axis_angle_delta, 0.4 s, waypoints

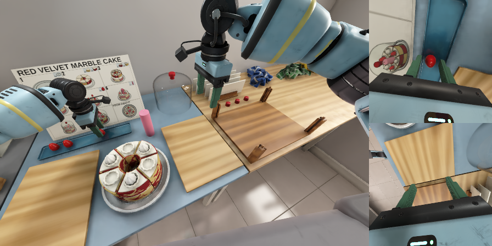R 540 -135 226, -1 1 -100, 97 25 0, 75. L 626 314 32, 0 -1 -100, -97 -22 0, 44. Base. Camera 210 -12 460, 68 -10 -72, -15 -99 0

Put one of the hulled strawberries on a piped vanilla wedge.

right position: 0.0 0.0 0.0; rotation: -0.48 0.27 0.84 0.8
left position: 0.0 0.0 -0.8; rotation: 0.61 -0.29 0.74 0.1
base: 0.0 0.0 0.0
